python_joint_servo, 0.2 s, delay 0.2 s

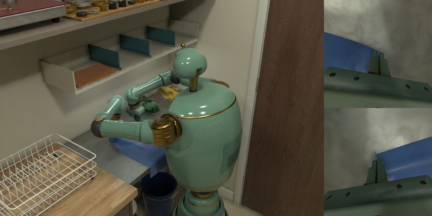R joints 99 15 -103 82 121 -106 11, 524 -92 903, 0 -20 -98, -100 0 0, 2. L joints 90 21 -90 85 119 -125 18, 523 134 902, 0 27 -96, 100 0 0, 2. Torso joints 296. Base. Camera -631 1153 1919, 54 -69 -48, -79 -61 -1
right.servo_j([1.736, 0.265, -1.803, 1.430, 2.118, -1.853, 0.189])
right.gripper.move(0.002)
left.servo_j([1.569, 0.359, -1.573, 1.483, 2.076, -2.180, 0.316])
left.gripper.move(0.002)
torso.move(0.296)
base.move(0.000, 0.000, 0.000)

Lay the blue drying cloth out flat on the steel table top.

right.servo_j([1.716, 0.262, -1.783, 1.373, 2.102, -1.842, 0.133])
right.gripper.move(0.000)
left.servo_j([1.546, 0.346, -1.541, 1.418, 2.039, -2.158, 0.247])
left.gripper.move(0.000)
